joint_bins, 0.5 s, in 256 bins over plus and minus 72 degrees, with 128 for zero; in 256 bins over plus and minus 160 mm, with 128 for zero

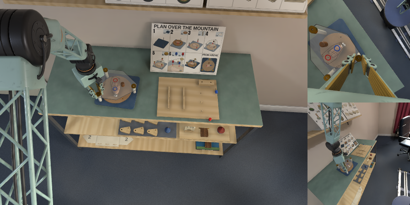R joints -3 50 101 0 30 139, 826 48 916, 0 0 -100, -70 72 0, 25. Torso joints 224. Base. Camera 219 -289 2021, 46 2 -89, 6 -100 1

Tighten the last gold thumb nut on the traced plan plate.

128 128 128 128 128 174 28 128 128 128 128
